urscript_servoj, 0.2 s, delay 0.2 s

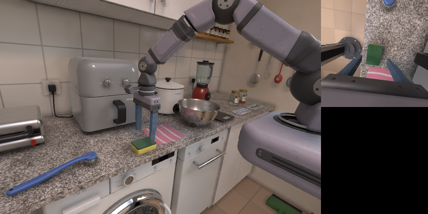R joints -24 46 87 0 47 -66, 503 195 78, 0 0 -100, 100 0 0, 95. Torso joints 938. Camera 2 533 389, 73 -61 -31, -62 -78 7
servoj([-0.4150, 0.8106, 1.5113, -0.0017, 0.8227, -1.1549])
rq_move(66)
set_torso([0.938])

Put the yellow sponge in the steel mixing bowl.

servoj([-0.4283, 0.9118, 1.5002, -0.0187, 0.7283, -1.1370])
